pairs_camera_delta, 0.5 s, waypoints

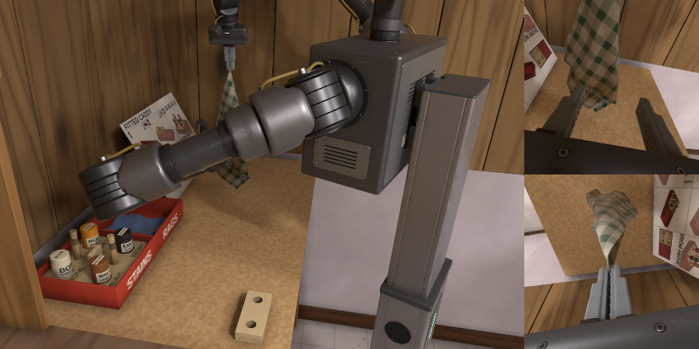R -98 -338 1312, 2 82 58, -99 -4 10, 1. L -114 -69 1238, 24 -16 96, 97 14 -22, 59. Base. Camera 683, 3 -91 -42

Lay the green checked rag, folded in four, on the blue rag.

R: position x=+0 y=+0 z=-1 rotation rx=+5.5 ry=+14.5 rz=+6.6 grip=-1 | L: position x=+24 y=+7 z=+27 rotation rx=-0.6 ry=-0.9 rz=-0.6 grip=-9
